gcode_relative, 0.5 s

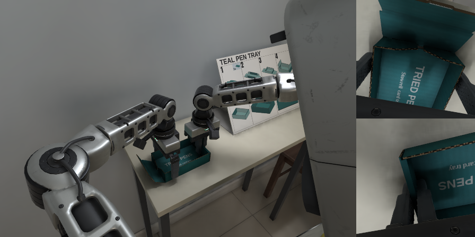R 502 -35 18, 1 0 -100, -13 99 0, 6. L 484 103 29, 0 0 -100, 99 14 0, 110. Base. Camera 38 241 529, 76 -31 -58, -39 -92 -1

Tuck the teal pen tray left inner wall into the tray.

T1 G91 G1 X0.0 Y0.0 Z0.0 A0.0 B0.0 C0.0 S6.9
T2 G91 G1 X-15.7 Y40.2 Z59.1 A-2.0 B2.6 C30.6 S100.7
